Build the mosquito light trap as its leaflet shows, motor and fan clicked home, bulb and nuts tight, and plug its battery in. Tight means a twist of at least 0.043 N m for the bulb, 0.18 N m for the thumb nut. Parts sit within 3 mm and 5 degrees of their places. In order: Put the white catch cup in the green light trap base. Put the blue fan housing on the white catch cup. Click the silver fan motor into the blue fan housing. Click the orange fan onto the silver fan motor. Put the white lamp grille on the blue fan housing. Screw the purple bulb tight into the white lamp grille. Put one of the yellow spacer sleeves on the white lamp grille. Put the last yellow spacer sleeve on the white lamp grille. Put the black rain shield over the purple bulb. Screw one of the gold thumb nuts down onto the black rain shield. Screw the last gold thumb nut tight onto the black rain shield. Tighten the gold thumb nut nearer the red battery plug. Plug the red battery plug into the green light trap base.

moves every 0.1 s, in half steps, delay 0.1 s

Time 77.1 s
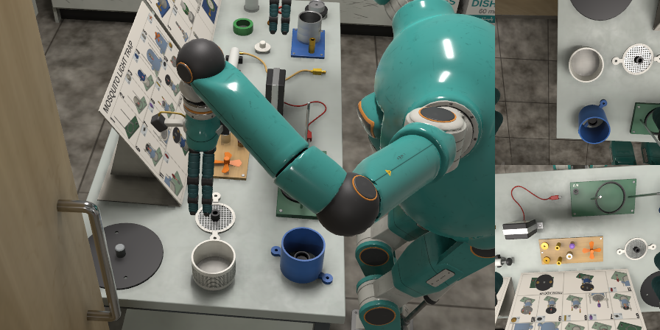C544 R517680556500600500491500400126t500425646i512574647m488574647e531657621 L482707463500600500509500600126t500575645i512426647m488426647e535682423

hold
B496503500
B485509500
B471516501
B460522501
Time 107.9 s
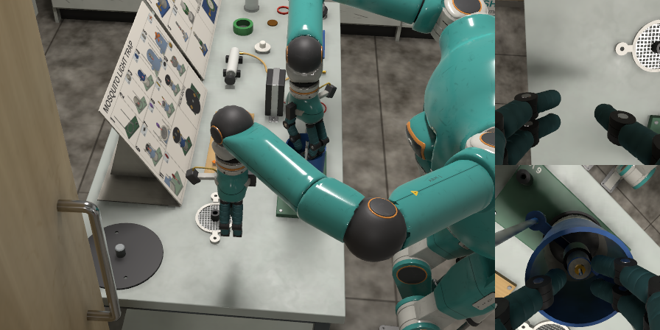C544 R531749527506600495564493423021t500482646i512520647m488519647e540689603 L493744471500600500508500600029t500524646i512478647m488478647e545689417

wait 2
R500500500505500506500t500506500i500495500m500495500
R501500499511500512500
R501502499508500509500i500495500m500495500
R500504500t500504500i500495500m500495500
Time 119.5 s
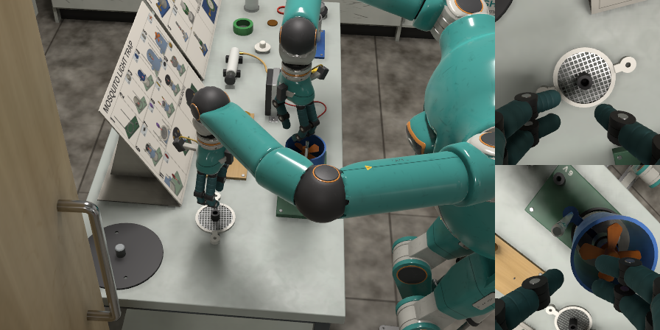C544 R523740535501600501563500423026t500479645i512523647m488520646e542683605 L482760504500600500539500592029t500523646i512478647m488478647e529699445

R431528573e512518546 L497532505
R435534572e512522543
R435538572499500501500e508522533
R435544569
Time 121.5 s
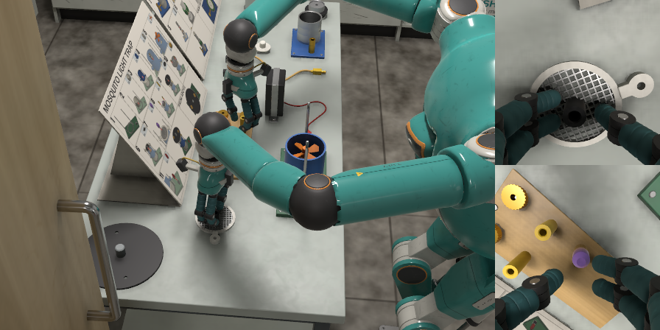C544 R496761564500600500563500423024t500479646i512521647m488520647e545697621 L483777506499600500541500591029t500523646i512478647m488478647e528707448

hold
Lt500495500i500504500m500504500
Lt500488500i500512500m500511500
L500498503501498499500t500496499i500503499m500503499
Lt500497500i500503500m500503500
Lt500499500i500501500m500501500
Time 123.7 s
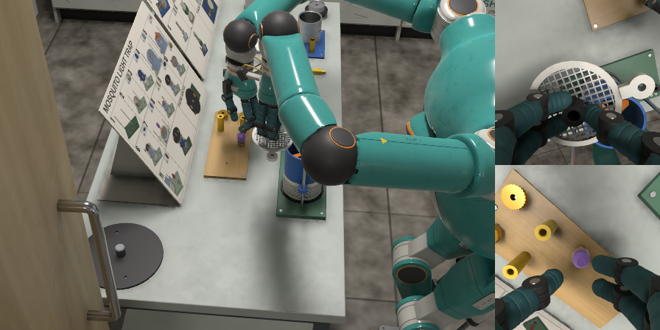C544 R496761564500600500563500423024t500479646i512521647m488520647e545697620 L516728521500600500547500588010t500513645i512487646m488485646e532680449

L568472528499504499500
L551498521
L528510510
L508508503
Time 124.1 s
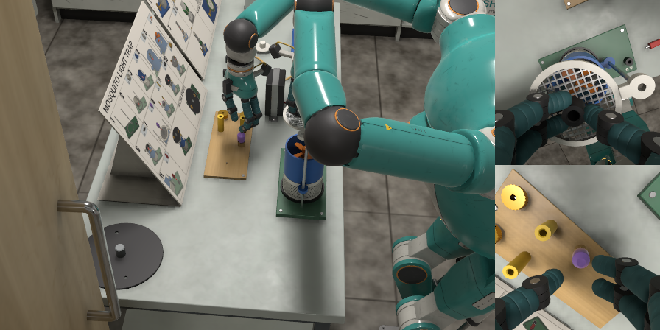C544 R496761565500600500563500423024t500479646i512521647m488520647e545697620 L530721527500600500549500587009t500513645i512487646m488485646e532676453

L500508500
L500506500
L500504500
hold
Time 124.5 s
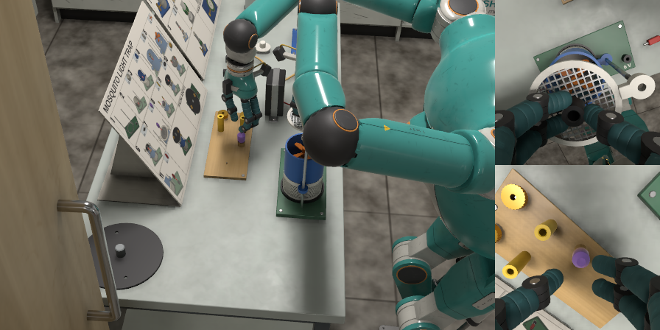C544 R496761564500600500563500423024t500479646i512521647m488520647e545697620 L532723527500600500549500587009t500513645i512487646m488485646e532676454

hold
hold
L500504500497500500500
L501508501493498501500
L500508503
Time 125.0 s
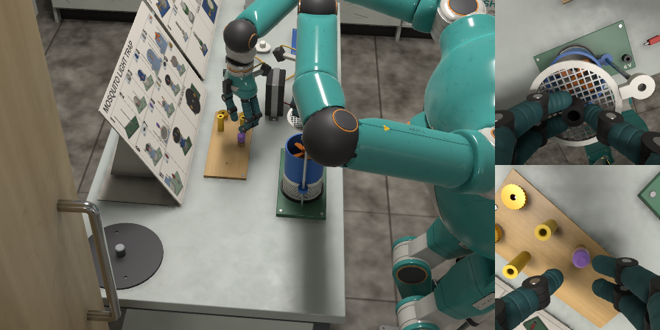C544 R496761564500600500563500423024t500479646i512521647m488520647e545697620 L532724527500600499549500587009t500513645i512487646m488485646e532676454

L499506501
L500508500
L501508499
hold
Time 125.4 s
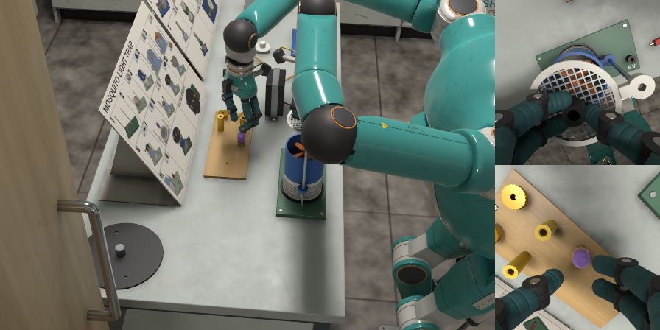C544 R496761564500600500563500423024t500479646i512521647m488520647e545697620 L531725528500600497549503587009t500513645i512487646m488485646e532677455

L500502500
hold
hold
L500514500e500500497
L500530500
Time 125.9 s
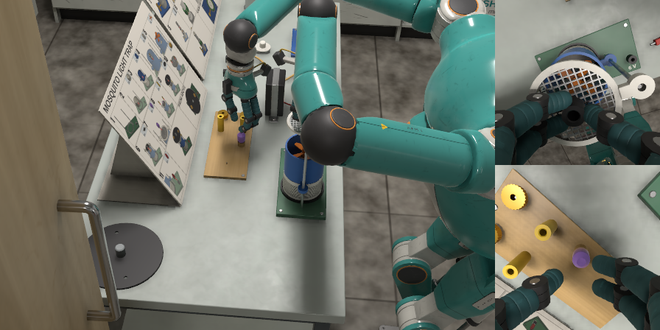C544 R496761564500600500563500423024t500479646i512521647m488520647e545697620 L532726528500600497549503587009t500513645i512487646m488485646e532677455

L500544500
L501554499
L500550500
L500542500
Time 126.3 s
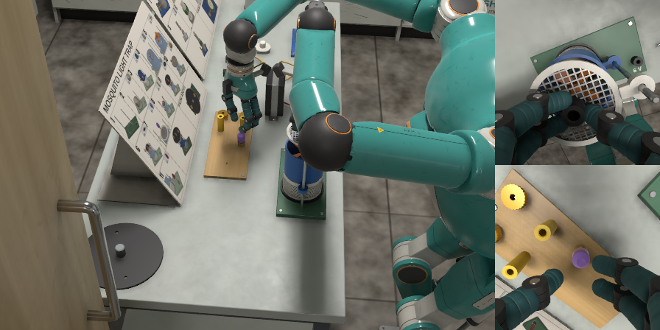C544 R496762564500600500563500423024t500479646i512521647m488520647e545697620 L532735527500600497549503587009t500513645i512487646m488485646e530681455

L499532499
L499526499
L499514499
L500504500
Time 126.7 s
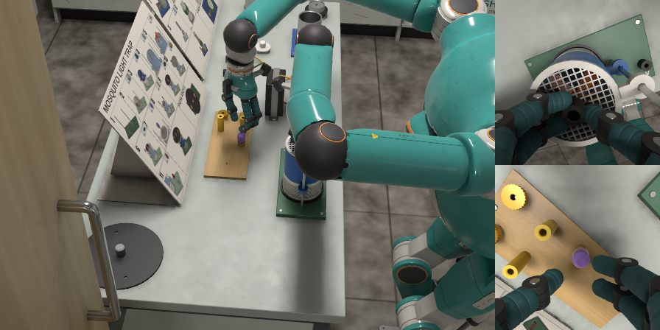C544 R496761564500600500563500423024t500479646i512521647m488520647e545697620 L531742527500600497549503587009t500513645i512487646m488485646e529685455

hold
hold
R500514500t500497500i500502500m500502500 Lt500496498i500503499m500505498
R500528500499498499500 L500502500500498500500t500499500i500501500m500501500
R500538500t500498500m500502500 Lt500502500i500498500m500498500
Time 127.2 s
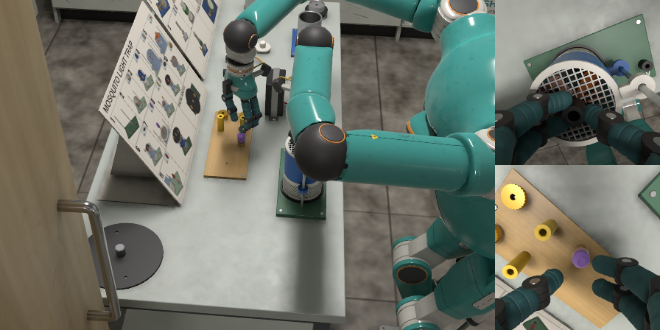C544 R496762564500600500563500423025t500479646i512521647m488520647e545697620 L531743527500600497549503587010t500513645i512487646m488485646e529685454

R499538499 L500496500t500503500i500497500m500497500
R500534500 L501476499t500504500i500496500m500496500
R500524500 L499452496t500507500i500493500m500493500
R501514501 L494428487500494500500t500507500m500495500
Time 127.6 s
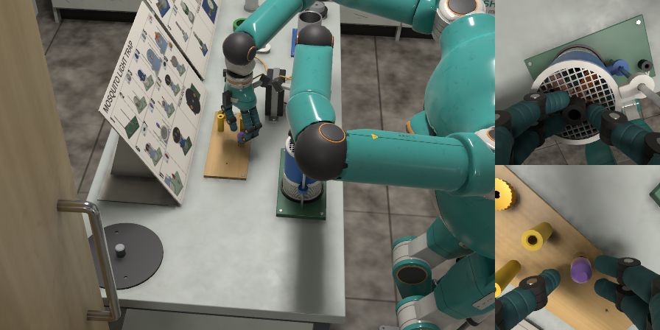C544 R496770564501600500564499423029t500476646i512522647m488522647e545702620 L532741527500600497548503588016t500516645i512485646m488483646e530684454

Re500504503 L486416475500488500500e518454475
L470430452503484500500i500497501
L455458432503482500500
L446492422500480500500t500501501
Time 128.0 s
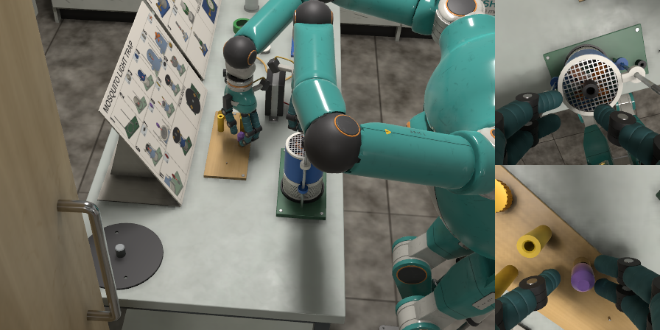C544 R496772565501600500564499423029t500476646i512522647m488522647e544703620 L528725521500600498541502591027t500523645i512479646m488478646e533677449

L443520422500480500500
L442534423500484500500
L443536422500486500500
L443538419500486500500e523520445
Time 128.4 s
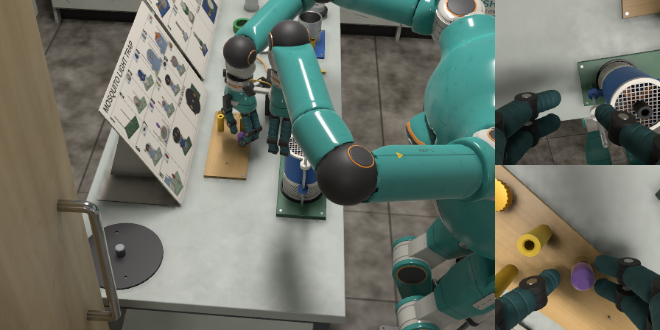C544 R496772565500600500564499423029t500476646i512522647m488522647e545703620 L516727505500600499528501596029t500524646i512478647m488478646e537680435

L443540419501488501500e522518450
L443542422501488501500e522518456
L446542425500488500500e518518463
L451540428500488500500e516520470
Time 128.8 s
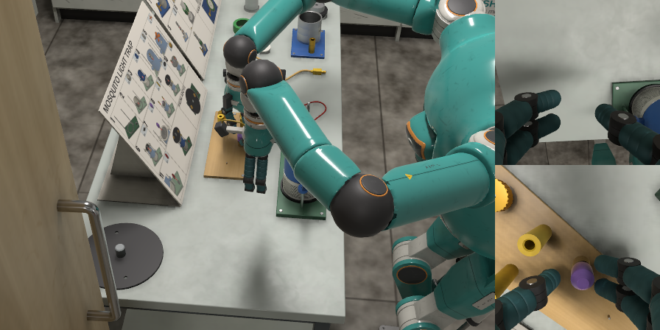C544 R496772565500600500564499423029t500476646i512522647m488522647e545702620 L504736488500600500519500598029t500524646i512478647m488478646e542685424

L458532435501490501500
L467526449500492503500
L477516462499494501500
R500500500 L488510481500496500500
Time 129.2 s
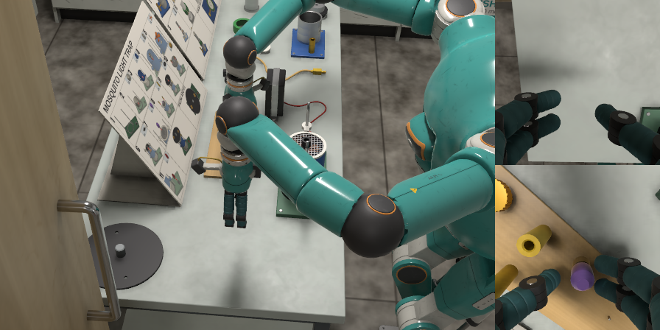C544 R496772565500600500564499423029t500476646i512522647m488522647e544703620 L495743475500600501512499599029t500524646i512478647m488478646e545689418

L496502493
L499500499
hold
Rt500505500i500496500m500495500
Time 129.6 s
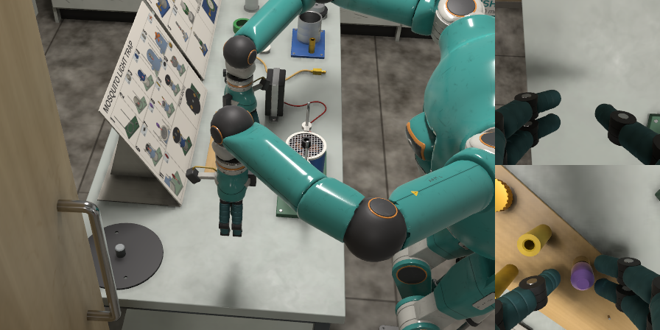C544 R496772565500600500564499423029t500476646i512522647m488522647e544703620 L493744471500600501510499600029t500524646i512478647m488478646e545689417

R500500497t500512500i500488500m500489500
R502500496501500501500t500504499i500497499m500497499
Rt500503500i500498500m500497500
Rt500501500i500499500m500499500
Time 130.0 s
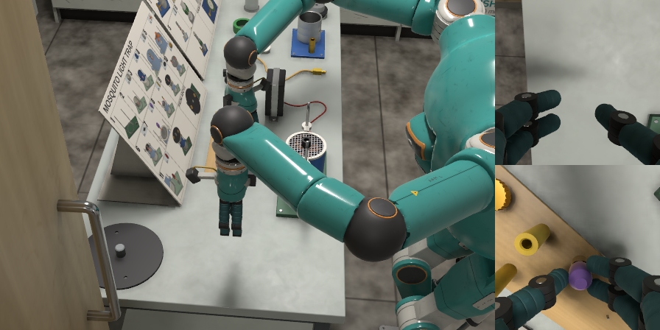C544 R496772564500600500564500423014t500484646i512516647m488515647e544703620 L493744471500600500510500600029t500524646i512478647m488478646e545689417

Rt500506498i500495499m500495499
R500498500t500509497i500492498m500493498
R500484500t500501500i500499500m500499500
R503466500500498500500t500503499i500497499m500498499e503474500
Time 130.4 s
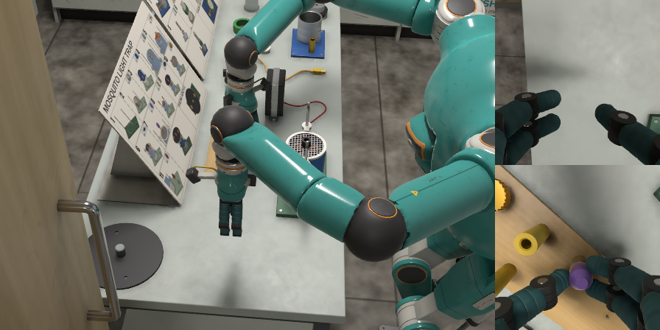C544 R496772564500600500564500423011t500486645i512515646m488513646e544703620 L493744471500600500510500600029t500524646i512478647m488478646e545689417

R506444495500482500500t500507497i500494498m500495498
R512430486500464500500t500509496i500493497m500493497
R524422470500454500500m500494498
R532416458500452500500i500493497
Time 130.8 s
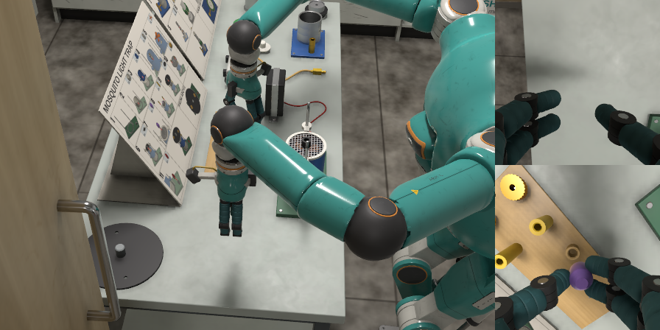C544 R498759562500600500577500436010t500486645i512515646m488513646e545697620 L493745471500600500510500600029t500524646i512478647m488478646e545689418

R538428455500440500500
R538448458500428500500i500493498e498476486
R543456456501424499500e497476481
R548450449501424499500e496476477
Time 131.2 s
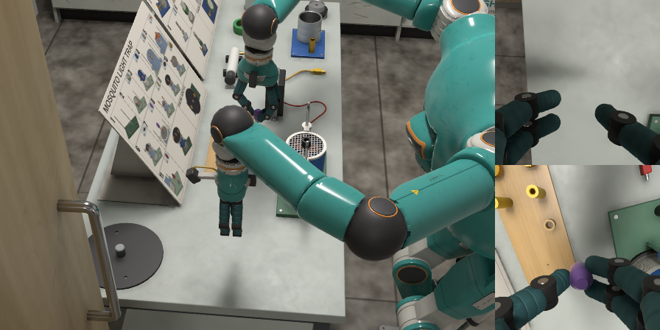C544 R506745553499600500598501478010t500487645i512515646m488513646e545690617 L493744471500600500510500600029t500524646i512478647m488478646e545689418

R557446438501424499500e493474468
R562442431500424500500e492472461
R560450438500424500500e492478461
R551462449499426499500e493484466
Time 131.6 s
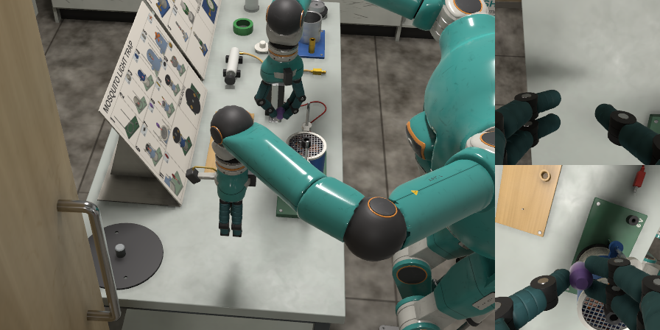C544 R519733539499600500594501534010t500487645i512514646m488513646e543684610 L493744471500600500510500600029t500524646i512478647m488478646e545689418

R545474454500430497500
R543482456501438499500
R539504460500450500500 L500500500
R533522468499462499500
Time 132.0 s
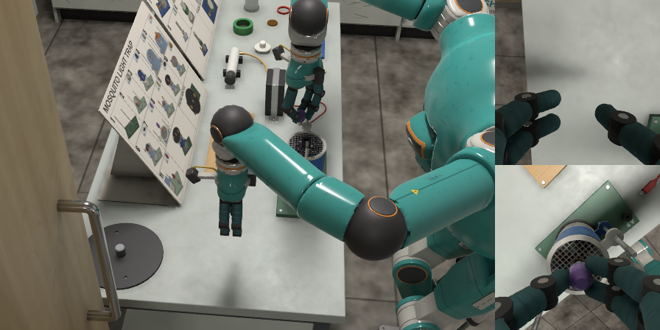C544 R529728529500600500566500575010t500487645i512514646m488513646e542682603 L493744471500600500510500600029t500524646i512478647m488478646e545689418

R518524484499478499500
R504514496
R499508501
R497506503
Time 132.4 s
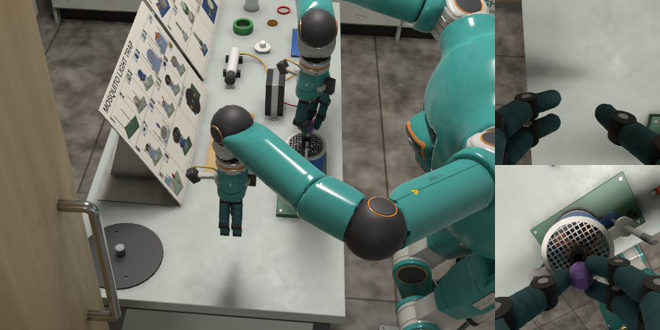C544 R532732526500600500555500583010t500487645i512514646m488513646e540685600 L493744471500600500510500600029t500524646i512478647m488478646e545689418

R499504501
hold
hold
R497502497507500499500
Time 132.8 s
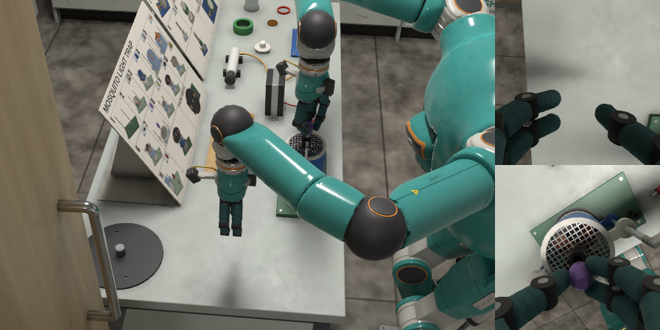C544 R532733526500600500556500583010t500487645i512514646m488513646e540685600 L493744471500600500510500600029t500524646i512478647m488478646e545689418

R495504497513500499500
R497506497510500499500
R499506499
R501508499
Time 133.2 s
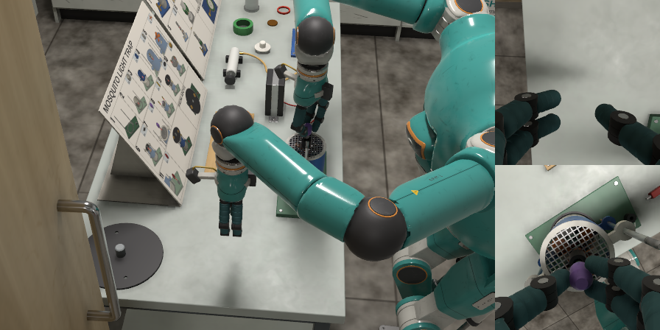C544 R531734526501600506556494583010t500487645i512514646m488513646e540685596 L493744471500600501510500600029t500524646i512478647m488478646e545689418

R501508499
R500508500
R499508501
R499506501
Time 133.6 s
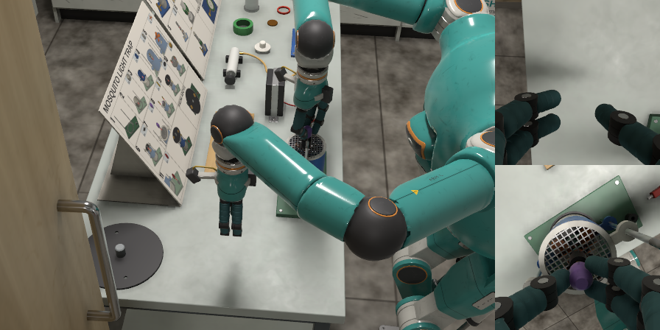C544 R531736526501600506556495583010t500487645i512514646m488513646e539685596 L493744471500600500510500600029t500524646i512478647m488478646e545689418

hold
hold
R500502500t500509497i500491497m500493498
R499506501t500510496i500490496
R499506501t500511496m500492497
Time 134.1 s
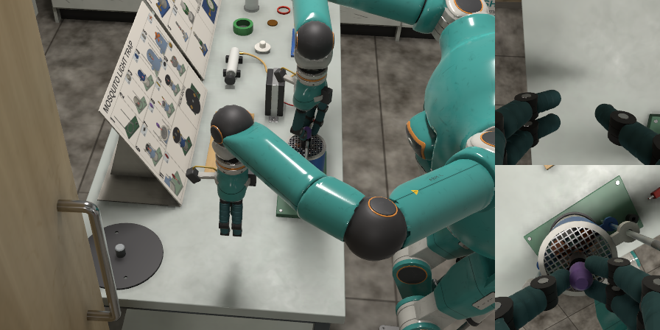C544 R531736526501600506556495583010t500487645i512514646m488513646e539686596 L493744471500600500510500600029t500524646i512478647m488478646e545689418

R499504501500504500500t500509497i500491497m500494498e501494501
R499504501500520500500t500510496i500490496m500493497
R497504503500542500500
R497504503500574500500
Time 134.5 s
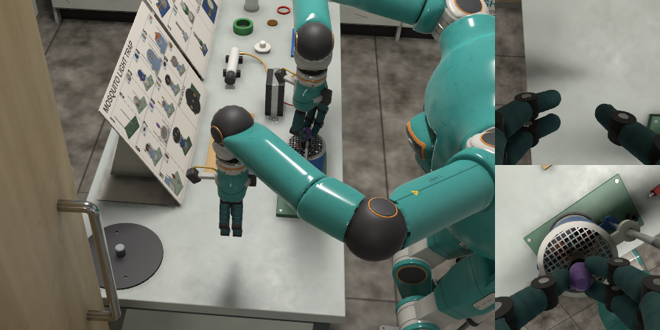C544 R531737526501600506558495581009t500487645i512514646m488512646e539685596 L493745471500600500510500600029t500524646i512478647m488478646e545689417

R497504503500600500500e504490507
R497504503500614500500
R497504503500616500500e508482515
R498504504500616500500
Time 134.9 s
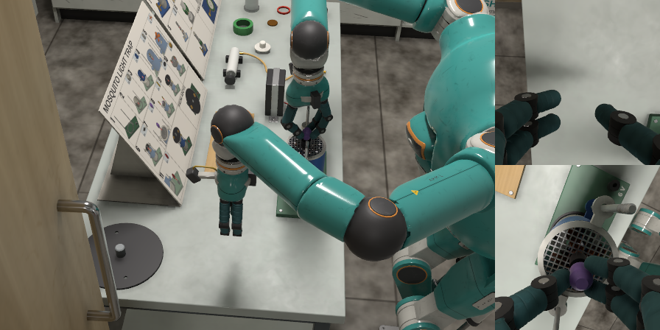C544 R530737526504600504597495526009t500487645i512514646m488512646e540684598 L493744471500600501510499600029t500524646i512478647m488478646e545689417

R500504503500616500500
R500504503499616499500e508482515
R501504501499616499500
R501504501500616500500e511478512
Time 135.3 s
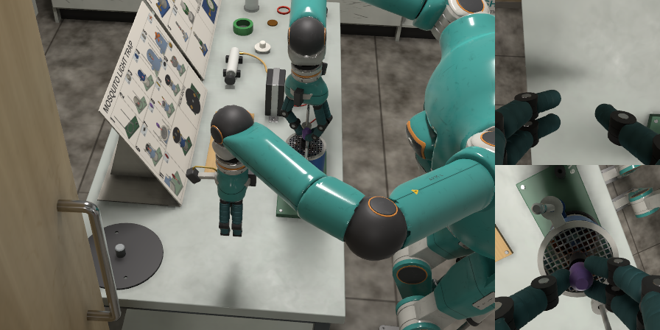C544 R530737527505600499583495445009t500487645i512514646m488512646e542680601 L493745471500600500510500600029t500524646i512478647m488478646e545689418

R503504500500614500500
R503504500499616501500e514472512
R500504500497616500500
R501504499499616499500e514468501
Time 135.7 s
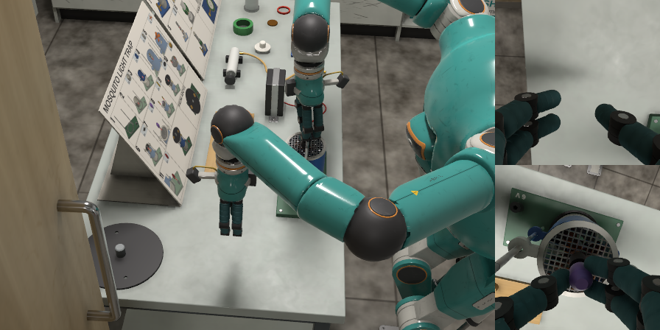C544 R531737527503600495524495403009t500487645i512514646m488512646e544674603 L493744471500600500510500600029t500524646i512478647m488478646e545689417

R500504497499616499500
R500504497500616500500
R500502497499616501500e515464487
R500504494499614501500
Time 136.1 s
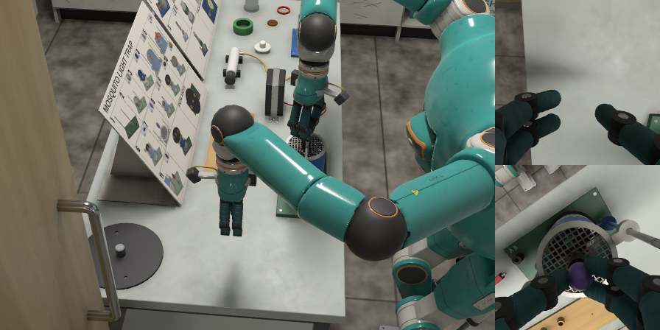C544 R532737527498600495434494425009t500486645i512513646m488512645e547668603 L493744471500600500510500600029t500524646i512478647m488478646e545689417

R500504494499614501500
R499504493497616500500e514466474
R499504493499616499500
R497504494500616500500
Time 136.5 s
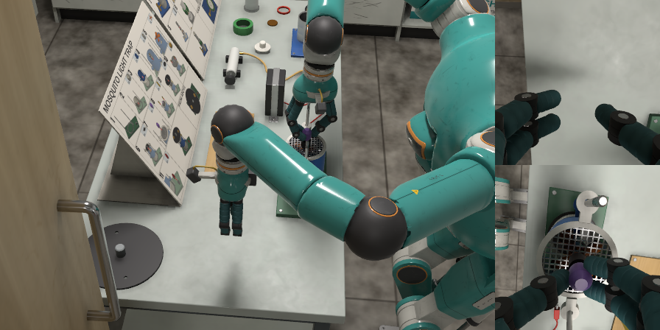C544 R532737527494600498400494500009t500486645i512513646m488512645e550660599 L493744471500600500510500600029t500524646i512478647m488478646e545689418

R496504493500616500500e516470467
R496504493499616501500e519468464
R495504494499614501500e517472466
R496504496499614501500e516474467
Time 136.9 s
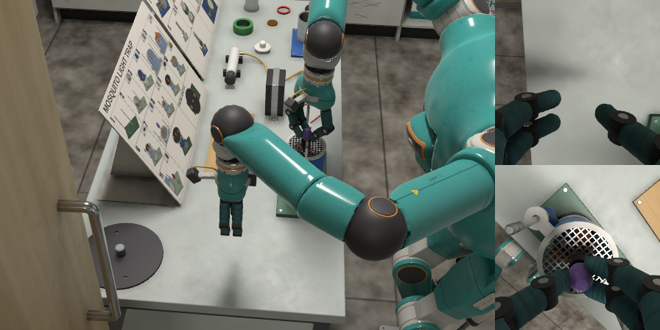C544 R532737526495600503434494575009t500487645i512514646m488512645e554654592 L493744471500600500510500600029t500524646i512478647m488478646e545689418

R495504497500608500500
R495502497500568500500
R496502498500526500500
hold
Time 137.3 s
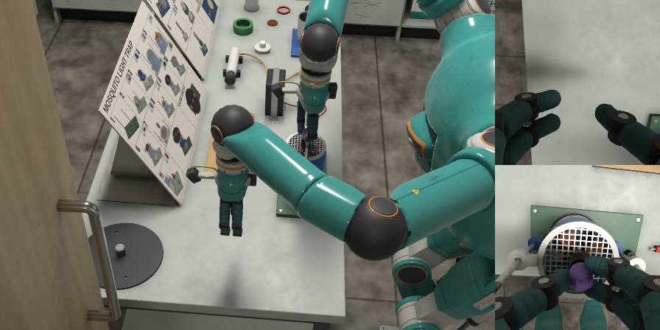C544 R531737526498600506498494600009t500487644i512514646m488512646e556650587 L493744471500600500510500600029t500524646i512478647m488478646e545689418

hold
R500500500500500500500
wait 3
R497502500500498500500t500509497i500491497
R499504501499496501500t500504499i500496499m500497500
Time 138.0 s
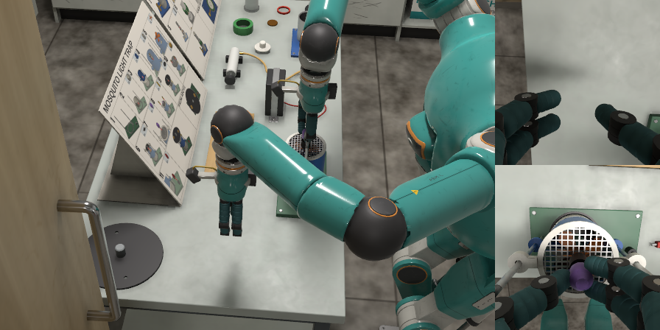C544 R531737526498600506501494600009t500487645i512514646m488512646e557650587 L493744471500600500510500600029t500524646i512478647m488478646e545689418

R497502503494492500500t500499500i500501500m500501500
R497500503490480495500t500498500i500502500m500502500
R497500503492444494500t500497500i500503500m500503500
R500502503497408497500t500496500i500504500m500504500
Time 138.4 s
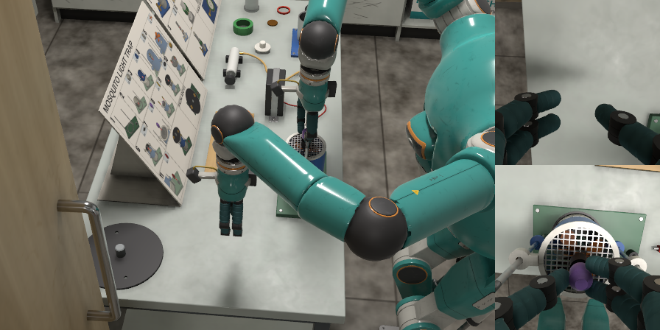C544 R531737526499600502493498600012t500485645i512515646m488514646e556651590 L493744471500600501510499600029t500524646i512478647m488478646e545689417

R501500501500390500500t500494500i500505500m500506500e482528519
R501500501500386500500t500494500m500506500
R501500501500386500500t500496500
R501502504500386500500e484530515
